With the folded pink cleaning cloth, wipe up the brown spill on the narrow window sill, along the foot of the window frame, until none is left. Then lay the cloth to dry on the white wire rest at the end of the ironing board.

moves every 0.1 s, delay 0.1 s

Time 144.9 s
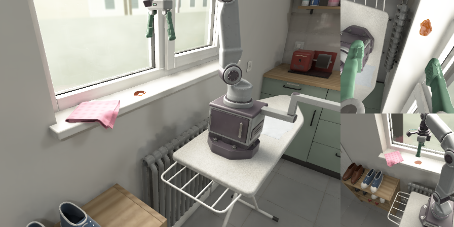C526 R490531475500600500424500565100

hold
R499503498501499502500
R498507494504498506500
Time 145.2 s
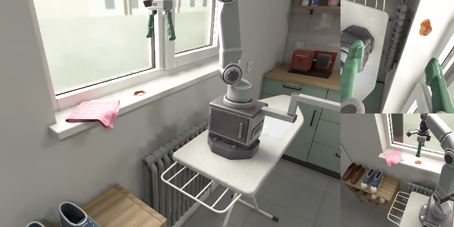C526 R490531475500600500424500564100

R496511490506497510500
R495515487508496513500
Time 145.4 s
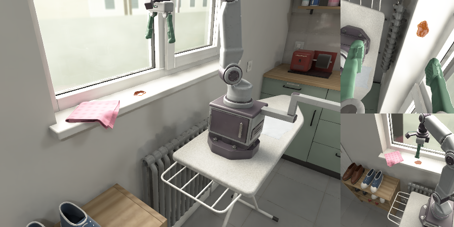C526 R489533473494600504423493563100

R494519483509495514500
R492522479509494514500
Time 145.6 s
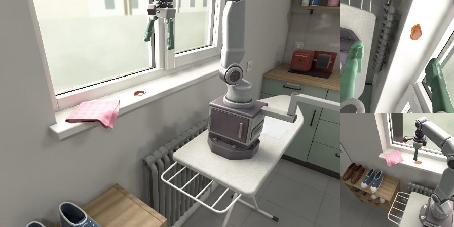C526 R488537470483598510422481559100

R491524478509495514500
R491525477508495515500
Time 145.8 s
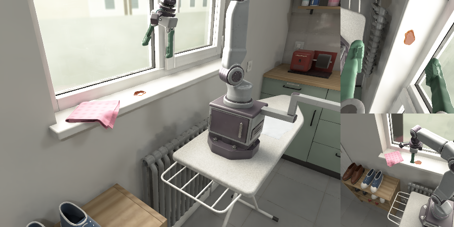C526 R486542465472595516422468554100

R491525477508495515500
R491525477509495514500
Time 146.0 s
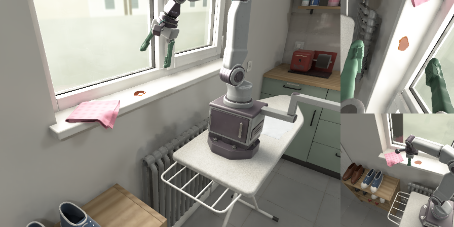C526 R484547460461590521425456549100

R491525476509495514500
R492525475508495514500
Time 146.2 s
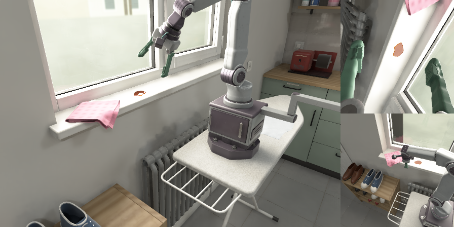C526 R482553455451583526428445542100

R492526475508495514500
R491526476508495515500
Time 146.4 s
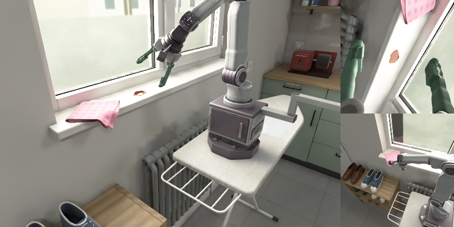C526 R480559449441576529433435536100

R489526477508495515500
R488526479508495514500
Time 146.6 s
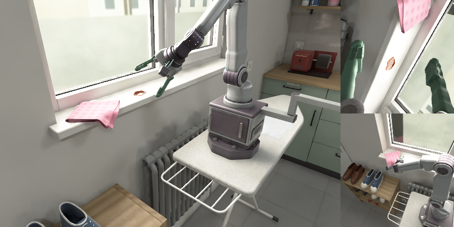C526 R478565444432566531440425528100

R486527482508495514500
R483527485508494515500
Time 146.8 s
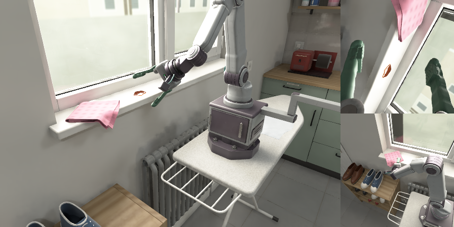C526 R475571439424556533448417521100

R482526489509494515500
R481524492509495514500
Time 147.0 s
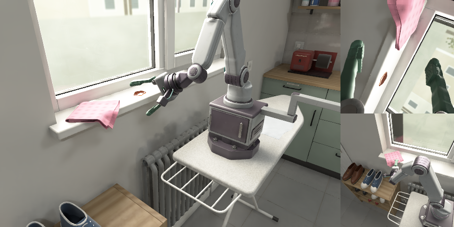C526 R472577436417545532457411513100

R482521496507495513500
R484517500506496511500
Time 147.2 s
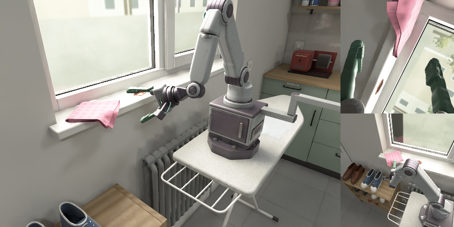C526 R467582435412534532466406505100

R487513502504497506500
R490509502501499502500
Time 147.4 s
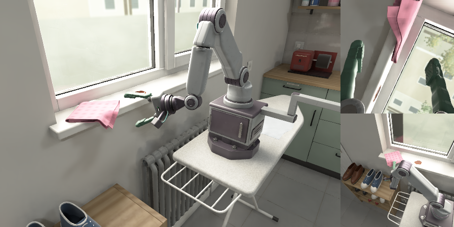C526 R464586435408526531473404500100

R494506502
R498503501500500500500
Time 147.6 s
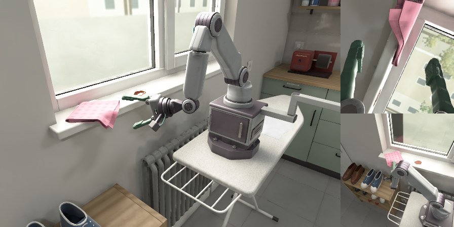C526 R462588435408525531474403500100

hold
hold
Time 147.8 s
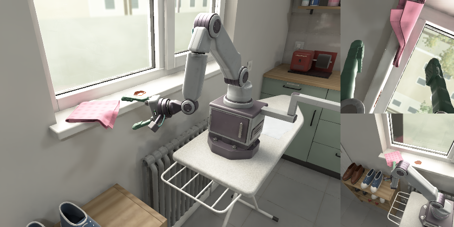C526 R462588436408525530474403500100

R493500502
R485500505
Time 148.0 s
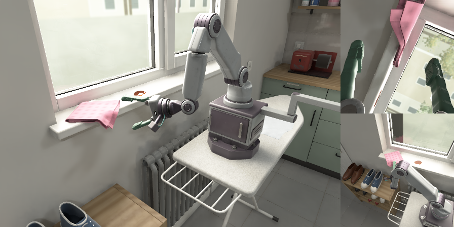C526 R462588436408525530474403500100

R478501508
R475501508
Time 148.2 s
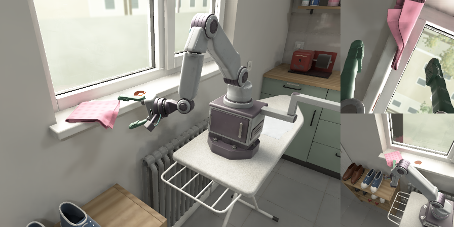C526 R457588437408525530474403500100

R476497508
R480494506500499500460
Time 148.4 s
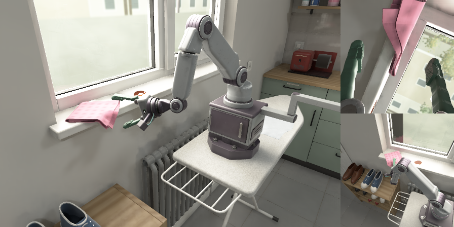C526 R452588439408525531474403500100

R487493504500499500460
R493494503500500500460
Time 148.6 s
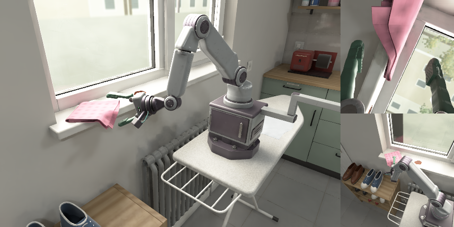C526 R448587440408525530474404500096

R497496501500500500460
R499499500500500500460
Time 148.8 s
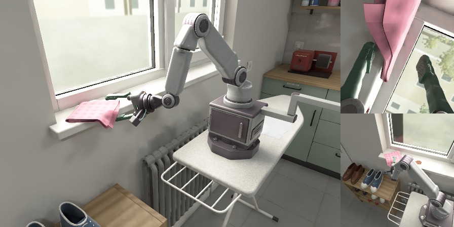C526 R446585440408525530474404500059

R500500500500500500460
R500500500500500500467
